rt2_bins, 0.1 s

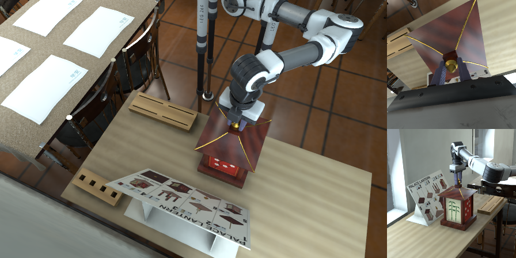R 693 60 294, 0 0 -100, 35 94 0, 28. Base. Camera 1076 29 929, -47 -13 -88, -21 98 -3

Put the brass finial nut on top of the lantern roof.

0 128 128 128 128 128 128 156 128 128 128
